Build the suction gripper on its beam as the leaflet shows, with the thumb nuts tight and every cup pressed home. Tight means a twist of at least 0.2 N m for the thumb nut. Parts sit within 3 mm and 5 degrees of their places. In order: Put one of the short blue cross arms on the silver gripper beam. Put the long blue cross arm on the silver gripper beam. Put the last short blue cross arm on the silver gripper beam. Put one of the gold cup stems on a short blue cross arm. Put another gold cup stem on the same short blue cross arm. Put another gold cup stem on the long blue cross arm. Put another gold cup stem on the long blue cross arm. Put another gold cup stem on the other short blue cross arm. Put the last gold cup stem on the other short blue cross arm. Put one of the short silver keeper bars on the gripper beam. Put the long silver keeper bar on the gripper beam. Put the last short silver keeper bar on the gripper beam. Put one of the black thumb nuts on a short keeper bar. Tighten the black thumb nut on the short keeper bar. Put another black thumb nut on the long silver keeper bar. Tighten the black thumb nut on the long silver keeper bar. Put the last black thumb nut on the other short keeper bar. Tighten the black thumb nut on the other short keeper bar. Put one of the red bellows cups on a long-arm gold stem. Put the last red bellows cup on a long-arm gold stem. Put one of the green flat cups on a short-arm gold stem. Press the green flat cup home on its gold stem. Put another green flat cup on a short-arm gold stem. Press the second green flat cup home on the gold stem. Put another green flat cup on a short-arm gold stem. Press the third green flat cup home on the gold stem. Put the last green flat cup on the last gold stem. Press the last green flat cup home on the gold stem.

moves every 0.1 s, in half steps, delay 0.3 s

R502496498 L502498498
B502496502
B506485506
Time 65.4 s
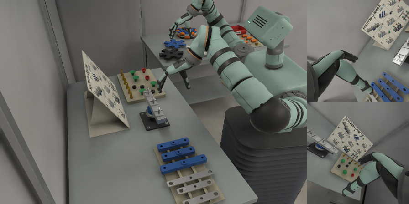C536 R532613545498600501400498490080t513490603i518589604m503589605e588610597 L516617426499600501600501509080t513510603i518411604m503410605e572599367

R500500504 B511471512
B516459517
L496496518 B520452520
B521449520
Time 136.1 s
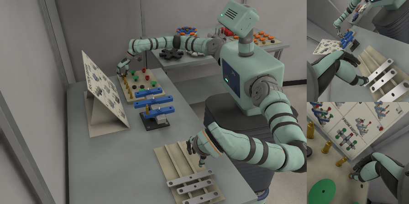C536 R448685576497600501405498468010t514528605i518551606m504549606e536648616 L532657384500600501531501405043t513489605i517433606m503432605e604641369

Rt499499500
hold
hold
hold
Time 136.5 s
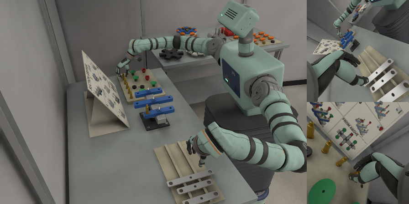C536 R448685576497600501405498468019t514523605i518555606m504556606e536648616 L532657384500600501531501405043t513489605i517433606m503432605e604641369

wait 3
R502496502
R500496504
R500498504
R500498504
hold
hold
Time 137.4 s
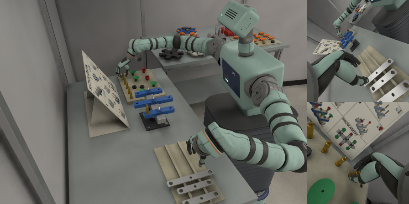C536 R447685577497600501405498468020t513523605i518555606m504556606e536648616 L532657384500600501531501405043t513489605i517433606m503432605e604641369

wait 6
R502496504
hold
R502496506
R500498506
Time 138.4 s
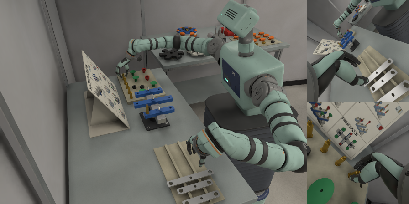C536 R447685577497600501405498468020t513523605i518555606m504556606e536648616 L532657384500600501531501405043t513489605i517433606m503432605e604641369

hold
hold
hold
Rt501508499i500497500m500496500
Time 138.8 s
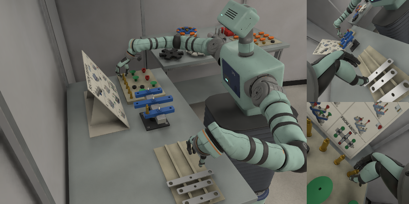C536 R447685578497600501405498468020t513523605i518555606m504556606e537648616 L532657384500600501531501405043t513489605i517433606m503432605e604641369

hold
Ri500497500
Ri500496500m500496500
Rm500496500
Rt499503500
Rt499505499i499495499
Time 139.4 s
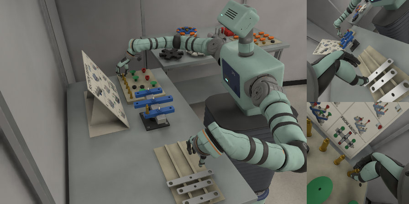C536 R447685578497600501405498468010t514530604i518553606m504552606e537648616 L532657384500600501531501405043t513489605i517433606m503432605e604641369

Rt499507499i499494499
Rt499507498i499493498m500499499
Rm499498499
Rt499504498i500495498m499497498
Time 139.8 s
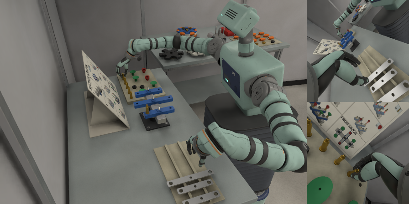C536 R447685578497600501405498468007t513530605i518551606m504549606e537648616 L532657384500600501531501405043t513489605i517433606m503432605e604641369

hold
R502496502
R502492502
R502486502
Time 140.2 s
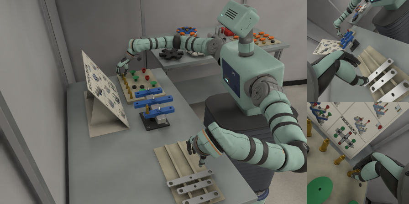C536 R447685578497600501405498468006t512530605i518550606m503548605e536648616 L532657384500600501531501405043t513489605i517433606m503432605e604641369

R502482500
R502478500
R502478500
R502476500
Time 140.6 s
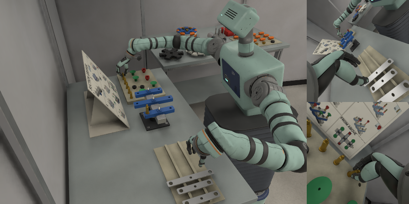C536 R447684578498600501405498468006t511530604i518549606m502547605e536648616 L532657384500600501531501405043t513489605i517433606m503432605e604641369

R502468502
R502458502
R502444500
R502430500
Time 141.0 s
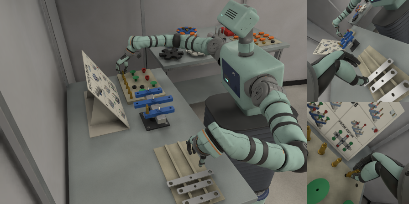C536 R447680578497600501405498468006t511530604i518549605m502547604e536646616 L532657384500600501531501405043t513489605i517433606m503432605e604641369

R502418500
R502412500
R510412488
R521418471
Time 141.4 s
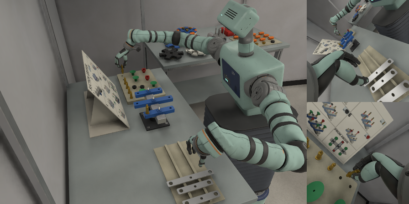C536 R447666578497600501405498468006t511530604i518549605m502547604e534639615 L532657384500600501531501405043t513489605i517433606m503432605e604641369

R537432449
R548450431
R554472423
R558490418
